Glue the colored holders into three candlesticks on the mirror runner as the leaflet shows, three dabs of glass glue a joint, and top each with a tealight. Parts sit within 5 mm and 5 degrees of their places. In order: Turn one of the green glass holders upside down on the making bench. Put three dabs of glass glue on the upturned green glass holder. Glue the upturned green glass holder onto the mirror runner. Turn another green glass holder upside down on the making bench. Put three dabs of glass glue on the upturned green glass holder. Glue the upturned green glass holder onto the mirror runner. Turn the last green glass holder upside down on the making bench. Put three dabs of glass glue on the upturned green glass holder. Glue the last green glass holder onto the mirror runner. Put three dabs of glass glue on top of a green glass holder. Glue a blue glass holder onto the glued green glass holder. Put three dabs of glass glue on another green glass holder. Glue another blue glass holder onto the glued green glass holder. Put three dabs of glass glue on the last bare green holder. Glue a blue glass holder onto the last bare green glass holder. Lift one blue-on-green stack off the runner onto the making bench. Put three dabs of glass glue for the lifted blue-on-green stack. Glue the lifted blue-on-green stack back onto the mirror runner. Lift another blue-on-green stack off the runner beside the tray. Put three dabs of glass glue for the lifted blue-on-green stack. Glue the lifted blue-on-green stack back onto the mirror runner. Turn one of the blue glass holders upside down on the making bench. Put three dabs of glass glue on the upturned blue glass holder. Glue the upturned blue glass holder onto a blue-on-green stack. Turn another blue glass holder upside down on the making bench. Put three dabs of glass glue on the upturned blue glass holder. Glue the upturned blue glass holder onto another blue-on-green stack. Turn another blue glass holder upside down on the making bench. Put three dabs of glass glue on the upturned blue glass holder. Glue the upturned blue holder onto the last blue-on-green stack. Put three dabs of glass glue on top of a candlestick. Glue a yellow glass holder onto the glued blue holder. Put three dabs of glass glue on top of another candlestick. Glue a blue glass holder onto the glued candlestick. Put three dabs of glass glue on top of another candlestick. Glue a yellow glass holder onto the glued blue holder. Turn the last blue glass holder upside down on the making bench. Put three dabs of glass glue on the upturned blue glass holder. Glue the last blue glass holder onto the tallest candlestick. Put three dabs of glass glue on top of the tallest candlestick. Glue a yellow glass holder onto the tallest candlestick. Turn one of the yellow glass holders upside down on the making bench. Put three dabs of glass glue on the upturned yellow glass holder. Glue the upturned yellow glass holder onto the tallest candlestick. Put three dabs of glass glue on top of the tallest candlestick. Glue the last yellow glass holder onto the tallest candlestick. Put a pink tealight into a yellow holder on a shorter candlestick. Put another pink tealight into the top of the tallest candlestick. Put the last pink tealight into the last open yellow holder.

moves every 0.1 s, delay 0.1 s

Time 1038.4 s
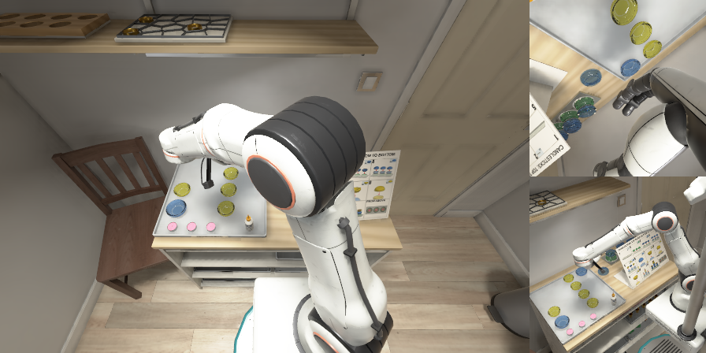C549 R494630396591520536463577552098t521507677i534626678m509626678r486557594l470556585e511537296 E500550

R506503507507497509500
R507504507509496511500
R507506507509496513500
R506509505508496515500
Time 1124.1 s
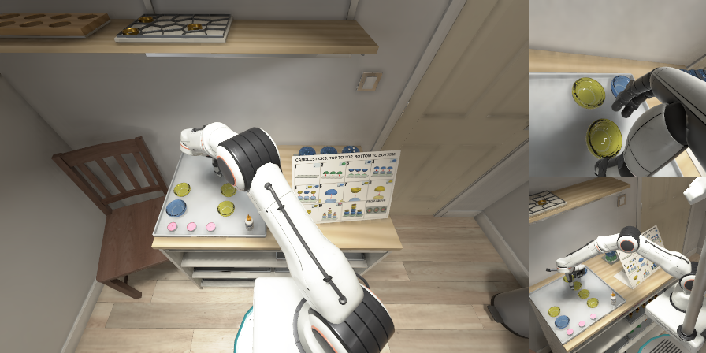C549 R459686426500600501572499570086t521512677i534620678m509620678r486557594l470555585e493571328 E500550

R502505499
R503508499500501500500
R503510499
R502511499
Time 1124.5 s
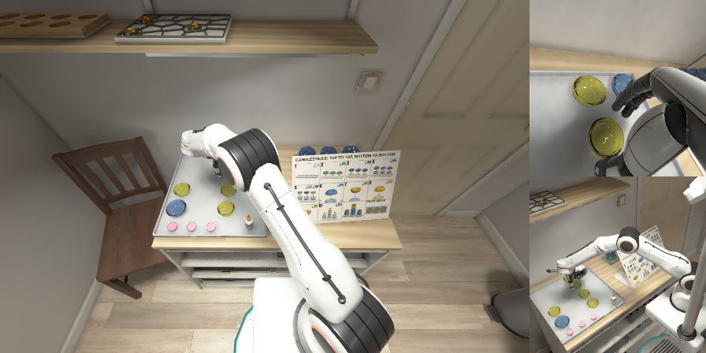C549 R459689426500600500572499569086t521512677i534620678m509620678r486557594l470555585e493572329 E500550

R501510499
R501509499
R501507499
R501504499
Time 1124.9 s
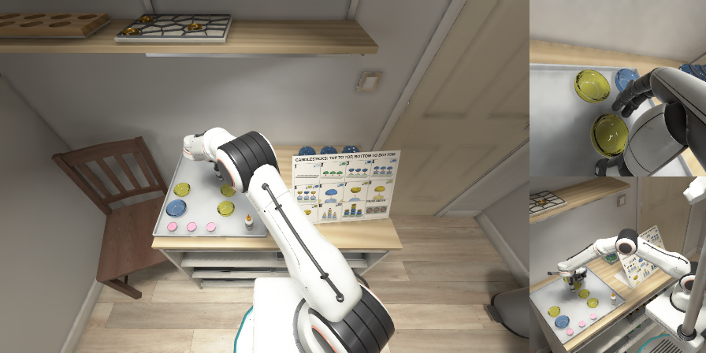C549 R460694426500600500572500569086t521512677i534620678m509620678r486557594l470555585e492575330 E500550

R501502499
hold
hold
hold
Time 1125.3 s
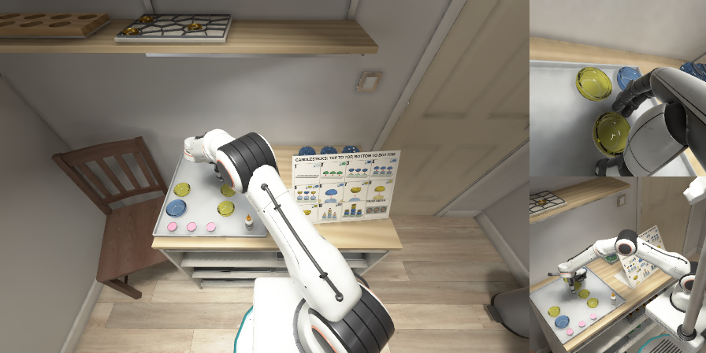C549 R460695426500600500572499569086t521512677i534620678m509620678r486557594l470555585e492576330 E500550

R500498499
R499498498
R499498498
hold
hold
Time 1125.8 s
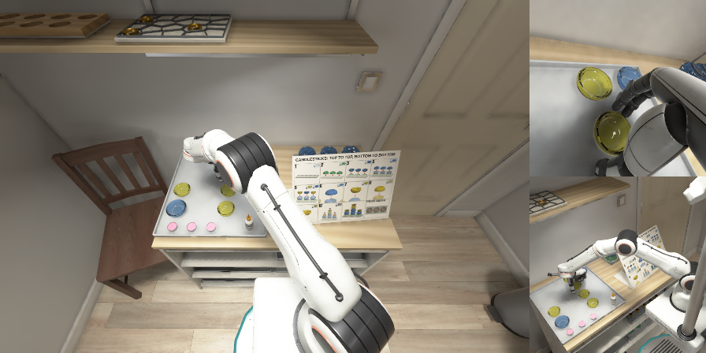C549 R459695426500600500572499569086t521513677i534620678m509620678r486557594l470555585e492575330 E500550

Rt500503500i500498500m500497500
Rt500505500i500496500m500495500
Ri500496500m500495500
Rt500503500i500495500m500495500
Rt500503500i500495500m500494500
Rt500503500i500495500m500499500
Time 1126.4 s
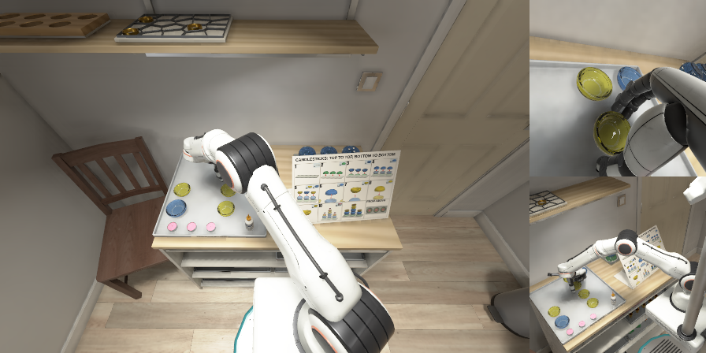C549 R459695426500600500572499569076t521517677i534614678m509614678r486557594l470555585e492575330 E500550

Rt500504500i500495500
Rt500499500i500494500
Rt500502499i499498499m500497499
Rt501507499i499497499m500494499r500500497l500501497
Rt501514498i499496499m500492498r500500496l501500496
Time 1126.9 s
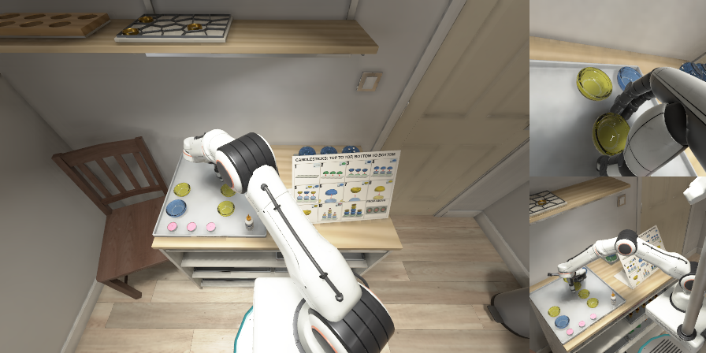C549 R459695426500600500572499569072t521518677i534610678m509613678r486557594l470555585e492575330 E500550

Rr500500496l501501496
Rt501513499i500493500m499493499r500500496l501501496
Rr500500496
Rr500501496l500501497
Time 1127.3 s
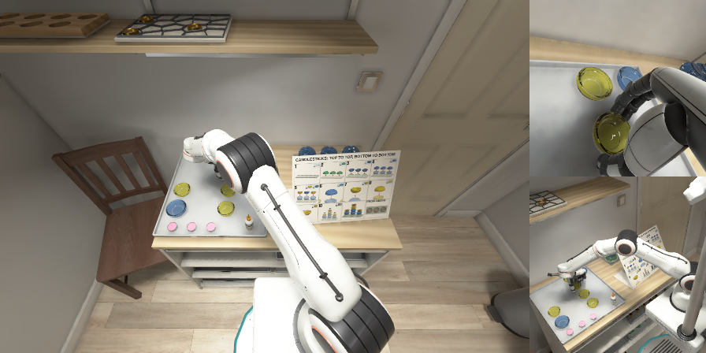C549 R459695426500600500572499569069t521520676i534610678m509611678r486557589l470557580e492576330 E500550

Rt500513499i499493499r500501496l500501497
hold
Rm500494499r500501496l500501497
hold
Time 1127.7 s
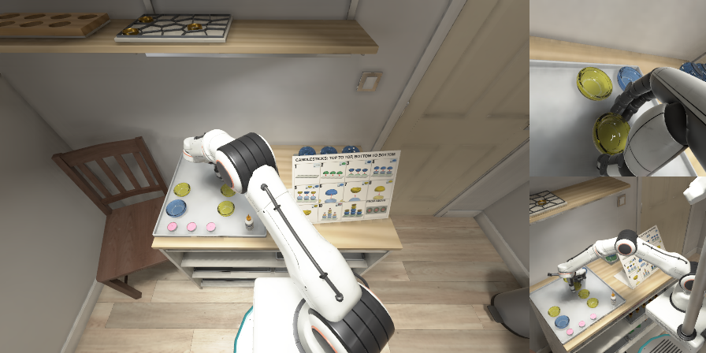C549 R459695426500600500572499569068t521520677i534609678m508610678r486558584l470558576e492576330 E500550

Rr499501497l500501497
R501497499
R501495499r499502498
R500492499
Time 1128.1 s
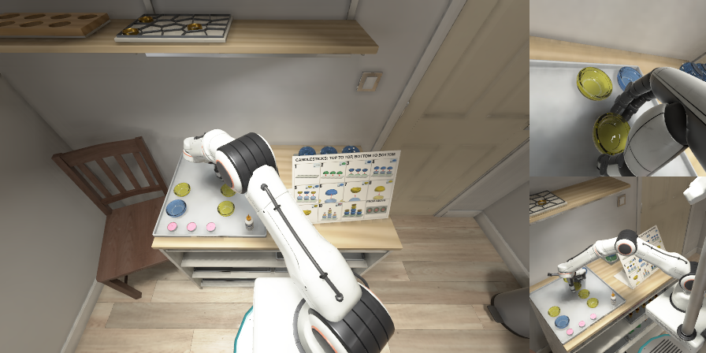C549 R459695426500600500572499569068t521520677i534609678m509610678r486559580l469559573e492575330 E500550

R500488499
R501482499
R502478499
R509478500
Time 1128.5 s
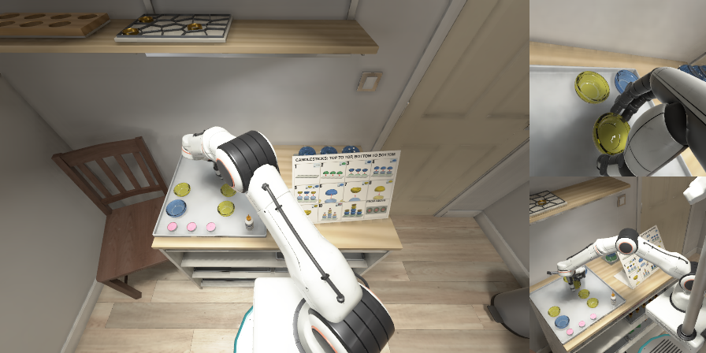C549 R459691426500600501572499569068t521520677i534609678m509610678r485560580l469559572e493573329 E500550

R518481502
R529484505500501500500
R537487508500502500500
R542489509500502500500
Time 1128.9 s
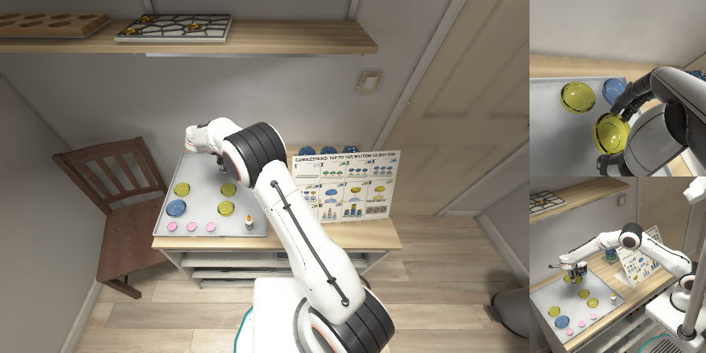C549 R466683427500600501573499569068t521520677i534609678m509610678r485560580l469559572e497566328 E500550

R545489511500502499500
R545488511500502499500
R544488511500502500500
R543487510500502500500
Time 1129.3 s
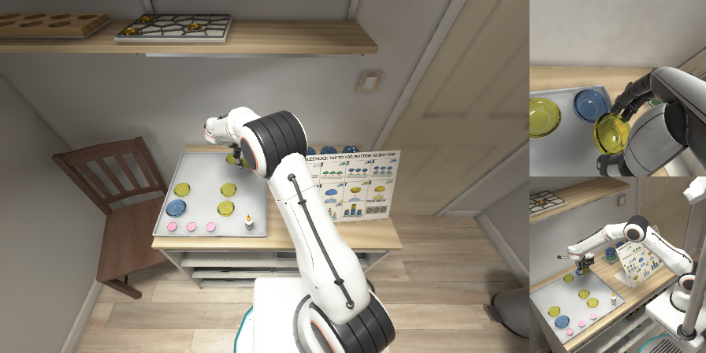C549 R485678432501600500574499567068t521520677i534609678m509610678r485560580l469559572e506561328 E500550

R543486509500502499500
R543485508501502499500
R542486508501502500500
R543487508500502500500
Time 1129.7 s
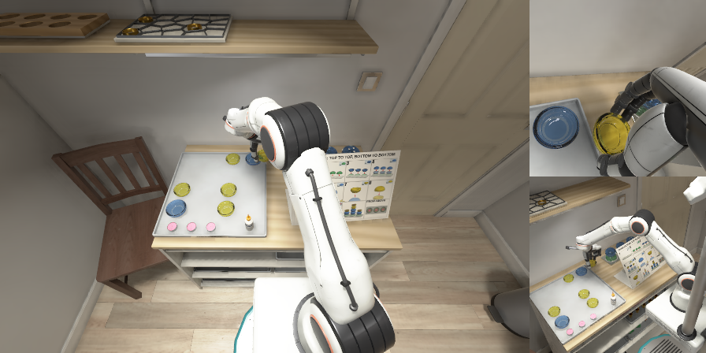C549 R503673437501600500576499565068t521520677i534609678m509610678r485560580l469559572e515557328 E500550

R544487509500502499500
R545486508500502499500
R544486506501502500500
R545487505501502500500
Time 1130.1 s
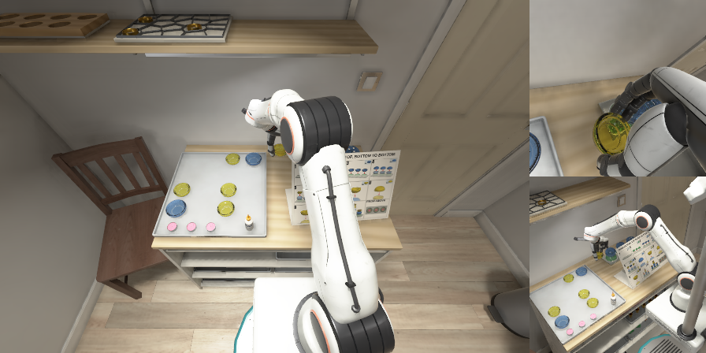C549 R522668441501600500578500563068t521520677i534609678m509610678r485560580l469559572e523554329 E500550

R545490505500502499500
R546493506500502499500
R547495507
R547497506501502500500
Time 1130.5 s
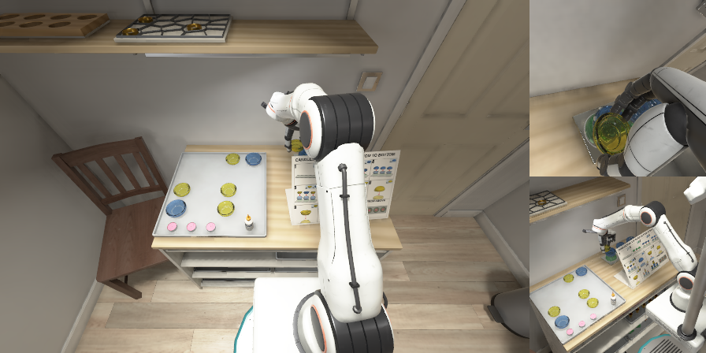C549 R541664443501600500580499561068t521520677i534609678m509610678r485560580l469559572e531552329 E500550

R545497506501502500500
R547496506501502499500
R546496506501502499500
R546497504500502500500
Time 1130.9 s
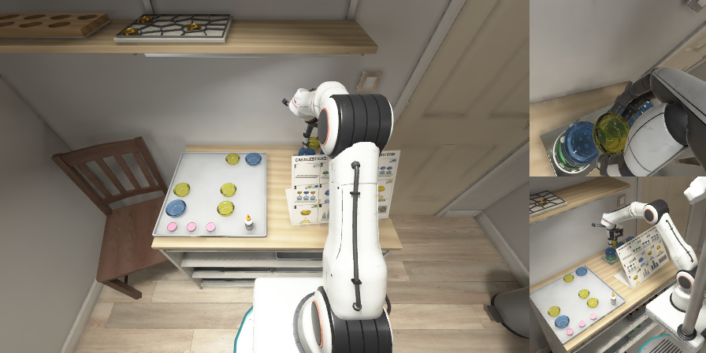C549 R562663447500600500581499559068t521520677i534609678m509610678r485560580l469559572e539553330 E500550

R547498503500502500500
R545498503501502499500
R545498504501502499500
R544499504501502499500
